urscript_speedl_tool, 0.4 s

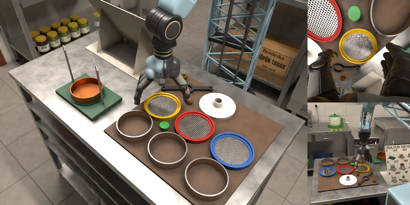R 27 648 708, 0 100 0, -99 0 11, 152, tips 0 -89 176, 30 86 178, 0 86 178, -30 86 178. Base. Camera 718, 0 69 72, 100 1 0

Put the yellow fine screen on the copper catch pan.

speedl(in_tool([0.004, 0.000, 0.024, -0.02, 0.00, 0.00]), a=5)
rq_move(1)
set_thumb([0.000, 0.000, 0.000])
set_index([0.000, 0.000, 0.000])
set_middle([0.000, 0.000, 0.000])
set_ring([0.000, 0.000, 0.000])
set_base([0.000, 0.000, 0.000])
